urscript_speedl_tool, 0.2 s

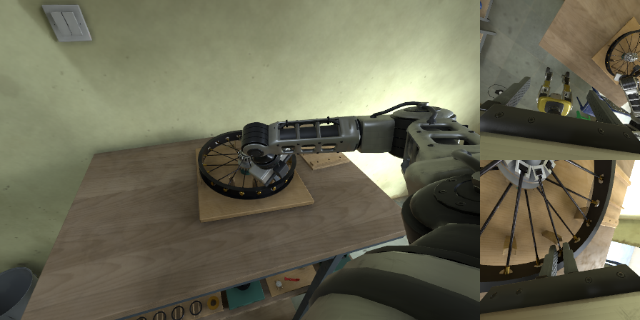R 118 429 451, 40 85 34, 63 -52 57, 12. L -265 -3 163, 0 100 0, 77 0 64, 110. Base. Head -39 39. Camera 507, 0 63 78, 100 0 0

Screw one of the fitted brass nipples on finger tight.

speedl(in_tool([0.002, 0.000, 0.004, 0.60, -0.02, -0.11]), a=5) # right
rq_move(248) # right
speedl(in_tool([0.000, 0.000, 0.000, 0.00, 0.00, 0.00]), a=5) # left
rq_move(0) # left
set_base([0.000, 0.000, 0.00])
set_head([0.00, 0.00])
